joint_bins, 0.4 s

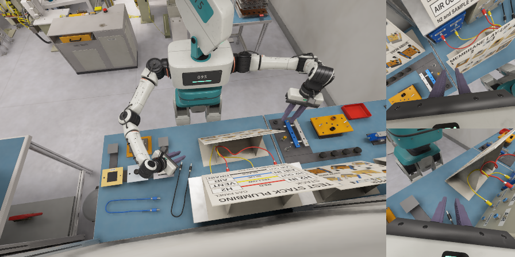R joints 74 31 -62 62 111 -108 -95, 480 -148 150, -44 50 -75, 76 65 0, 26. L joints 115 73 -79 102 103 -113 13, 405 393 324, 14 -5 -99, -33 -94 0, 28. Torso joints 364. Base. Camera 795 -100 1060, -46 3 -89, 9 100 -1

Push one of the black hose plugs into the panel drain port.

131 114 114 133 95 138 94 52 124 133 136 160 147 132 107 56 128 128 128 128
